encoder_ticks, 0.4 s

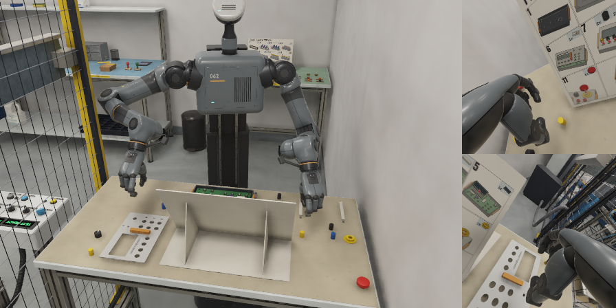R joints -1 72 -16 128 31 -72 68, 507 -354 183, 0 0 -100, 93 -36 0, 29, tips 18 15 108, 27 77 109, 6 44 75, -13 40 67. L joints 10 26 -21 109 8 -77 35, 575 224 112, 0 0 -100, -100 -9 0, 17, tips 17 -23 107, 26 -69 109, 6 -44 75, -13 -40 67. Torso joints 743. Camera 1590 -121 863, -89 7 -45, 8 100 0
2033,2865,1863,3505,2405,1232,2817,29,18,15,108,27,77,109,6,44,75,-13,40,67,2164,2343,1814,3289,2143,1176,2445,17,17,-23,107,26,-69,109,6,-44,75,-13,-40,67,743

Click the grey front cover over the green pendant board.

2040,2776,1749,3385,2262,1293,2875,14,18,27,106,25,66,106,6,44,72,-13,40,64,2163,2342,1814,3286,2143,1179,2445,17,17,-23,107,26,-69,109,6,-43,75,-13,-40,66,744
